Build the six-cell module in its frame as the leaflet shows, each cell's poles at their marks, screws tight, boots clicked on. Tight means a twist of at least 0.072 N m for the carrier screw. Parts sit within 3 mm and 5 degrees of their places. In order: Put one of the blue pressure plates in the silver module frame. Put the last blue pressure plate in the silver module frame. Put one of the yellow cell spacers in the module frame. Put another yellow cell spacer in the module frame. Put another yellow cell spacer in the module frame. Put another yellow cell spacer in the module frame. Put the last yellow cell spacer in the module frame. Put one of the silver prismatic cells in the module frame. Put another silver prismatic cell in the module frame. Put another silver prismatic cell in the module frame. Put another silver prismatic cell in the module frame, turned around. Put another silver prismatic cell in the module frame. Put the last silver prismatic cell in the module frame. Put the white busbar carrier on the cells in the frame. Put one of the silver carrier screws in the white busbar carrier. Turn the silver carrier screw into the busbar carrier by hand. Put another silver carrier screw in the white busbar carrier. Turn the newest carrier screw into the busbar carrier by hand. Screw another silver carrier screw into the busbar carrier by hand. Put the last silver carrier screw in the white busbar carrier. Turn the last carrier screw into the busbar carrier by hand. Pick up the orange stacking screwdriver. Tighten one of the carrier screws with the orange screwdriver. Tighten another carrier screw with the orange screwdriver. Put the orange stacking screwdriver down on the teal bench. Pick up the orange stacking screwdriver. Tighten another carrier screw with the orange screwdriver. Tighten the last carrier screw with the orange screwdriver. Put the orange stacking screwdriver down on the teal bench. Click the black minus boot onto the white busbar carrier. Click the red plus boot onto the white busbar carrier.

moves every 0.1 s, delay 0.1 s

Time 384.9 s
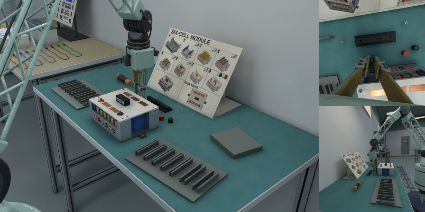C528 R481657563500600500540500409009e442494485

hold
hold
R500498500
R500490500
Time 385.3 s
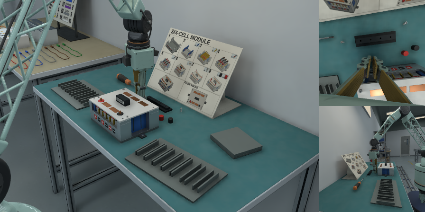C528 R481657563500600500540500409008e442493485

R500478500
R500463499
R501454497500499500500
R504453487499496501500
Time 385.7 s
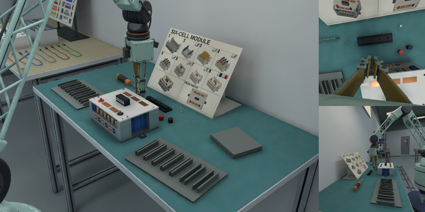C528 R481643563501600501541500409008e438487478

R509459476499493501500
R514472463499489501500
R517483454499486500500
R519494449498484500500
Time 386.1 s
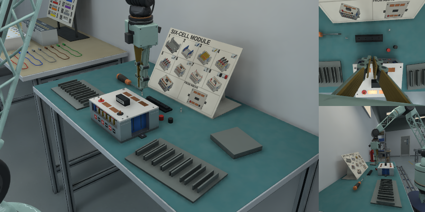C528 R487630549500600502554501416008e437479463

R519499448498484500500
R518504450498485500500
R516506455498486499500
R512509467498490499500
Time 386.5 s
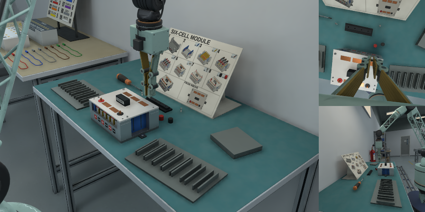C528 R494631528500600502572502430008e439474451

R508510479497494499500
R504508491
hold
R500501499
